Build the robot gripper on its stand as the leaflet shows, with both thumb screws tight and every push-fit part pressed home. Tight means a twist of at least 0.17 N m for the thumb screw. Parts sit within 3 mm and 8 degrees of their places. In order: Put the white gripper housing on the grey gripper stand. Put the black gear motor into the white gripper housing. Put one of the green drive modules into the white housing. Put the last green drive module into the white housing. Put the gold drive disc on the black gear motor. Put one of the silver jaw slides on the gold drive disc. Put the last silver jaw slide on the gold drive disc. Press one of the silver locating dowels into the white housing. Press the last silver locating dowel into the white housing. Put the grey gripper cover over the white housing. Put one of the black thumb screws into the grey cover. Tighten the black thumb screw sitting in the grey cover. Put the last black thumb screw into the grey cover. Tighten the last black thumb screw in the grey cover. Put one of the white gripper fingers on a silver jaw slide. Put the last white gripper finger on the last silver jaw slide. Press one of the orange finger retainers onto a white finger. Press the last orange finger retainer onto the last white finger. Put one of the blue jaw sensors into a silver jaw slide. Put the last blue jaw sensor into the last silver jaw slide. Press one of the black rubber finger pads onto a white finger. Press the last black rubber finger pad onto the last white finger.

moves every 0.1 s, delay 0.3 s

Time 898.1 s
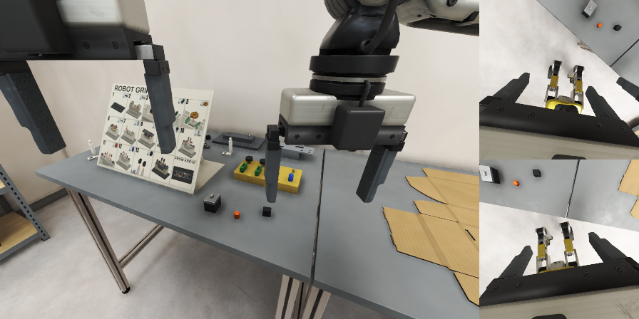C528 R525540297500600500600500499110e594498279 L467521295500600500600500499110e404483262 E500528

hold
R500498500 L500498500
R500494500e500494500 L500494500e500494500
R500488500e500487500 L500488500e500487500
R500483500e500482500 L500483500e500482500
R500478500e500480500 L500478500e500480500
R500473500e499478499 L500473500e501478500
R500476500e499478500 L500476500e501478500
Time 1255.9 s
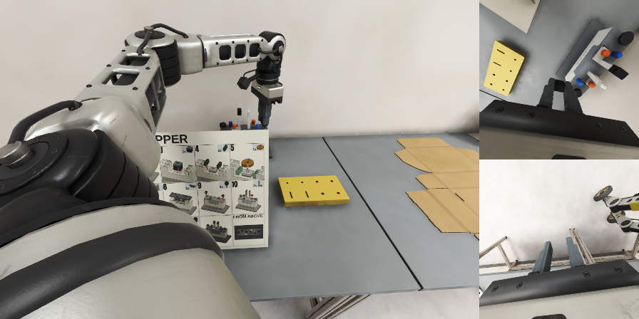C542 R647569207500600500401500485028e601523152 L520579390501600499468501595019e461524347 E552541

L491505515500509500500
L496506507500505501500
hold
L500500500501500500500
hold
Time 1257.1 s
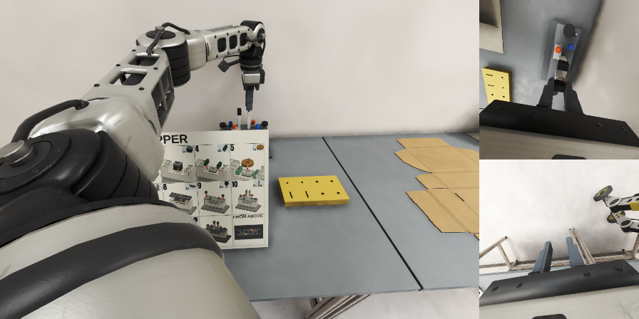C542 R647569207500600500401500485028e601523152 L510576405500600500496500600020e466524348 E552541

hold
L498502500
L497503500500499501500
L498504500
L500504499
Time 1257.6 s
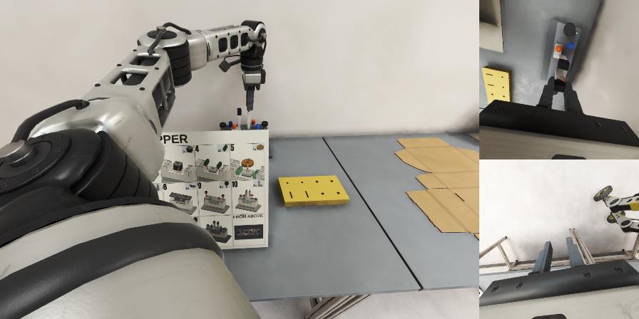C542 R647569207500600500401500485028e601523152 L511577405500600500496500600020e467524348 E552541

L500504500
L500504500
hold
hold
hold
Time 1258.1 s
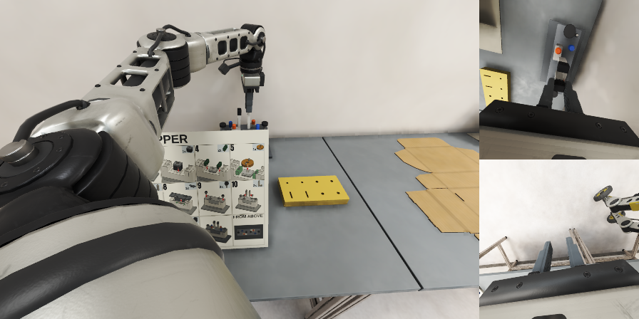C542 R647569207500600500401500485028e601523152 L510579405499600500495500600020e466524348 E552541

hold
L500504500
L500508500
L500510500
L500509500
L500511501
L500512502
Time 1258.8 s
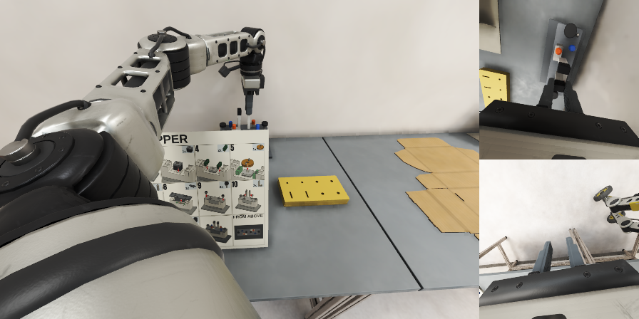C542 R647569207500600500401500485028e601523152 L510581405499600500495500600020e466525348 E552541

L500512501
hold
hold
L499507502
L499502502499500501510
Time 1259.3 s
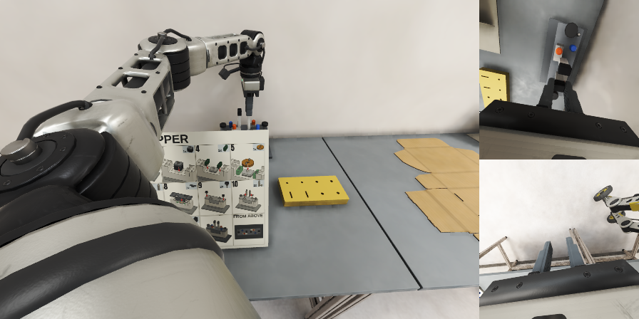C541 R647570207500600500401500485028e602523153 L510581405500600501495499600020e466526349 E552541

L499501501
hold
L500499500
hold
hold
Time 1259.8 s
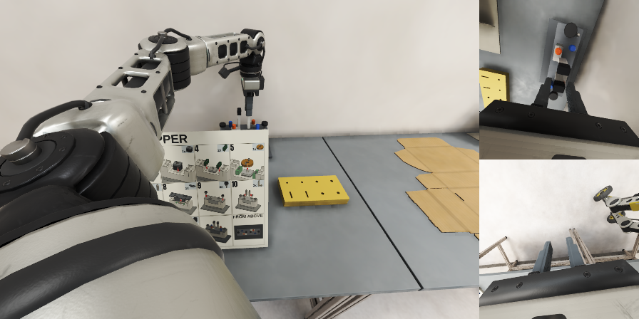C542 R647569207500600500401500485028e601523152 L510581405499600500495500600030e466526348 E552541

hold
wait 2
R500500500500500500540 L500493500
R500500500500500500540 L500484500
R500500500500500500540 L500474500
R500500500500500500540 L501467500
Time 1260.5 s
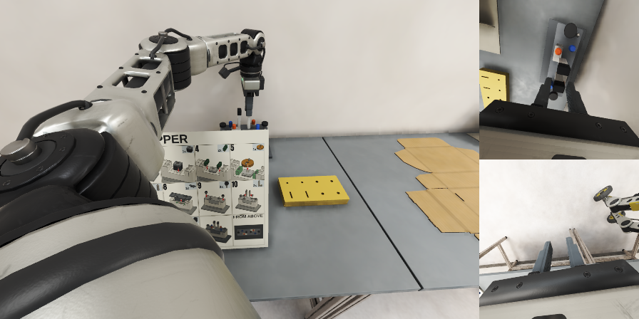C542 R647569207500600500401500485028e601523152 L510581405499600500495500600030e466526348 E552541

R500500500500500500525 L500461500
L500459500
L500460500
L500465500500500500500
L501474499
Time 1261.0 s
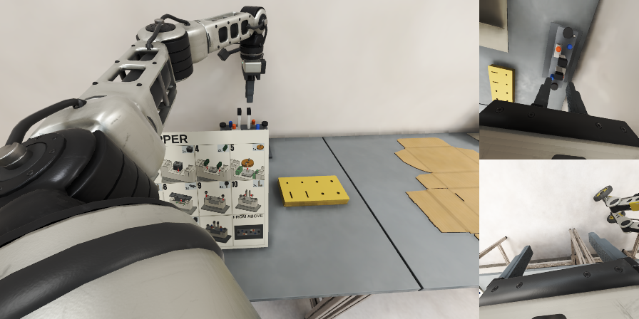C542 R647569207500600500401500485110e601523152 L510567405499600500495500600030e468520347 E552541

L501483499500500499540
L500491500500500499540
L500497500500500500540
L500500500500500500540
L500501500500500500540
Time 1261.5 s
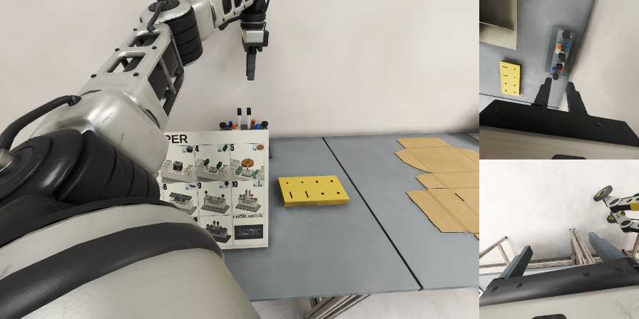C542 R647569207500600500401500485110e601523152 L510550405500600500495500600034e473513346 E552541

hold
hold
hold
hold
hold
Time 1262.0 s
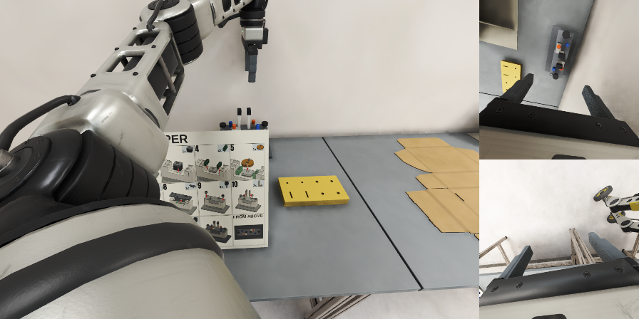C542 R647569207500600500401500485110e601523152 L510549405500600500495500600110e473513346 E552541

hold
hold
hold
hold
hold
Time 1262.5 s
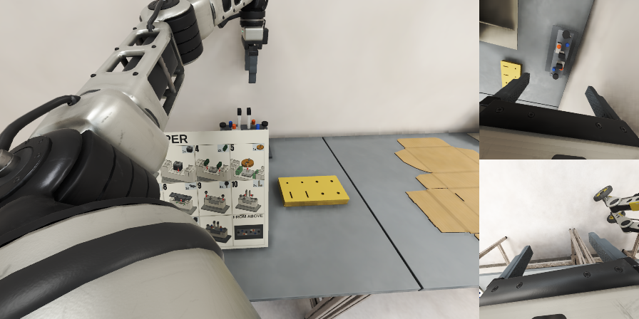C542 R647569207500600500401500485110e601523152 L510549405500600500495500600110e473513346 E552541

hold
hold
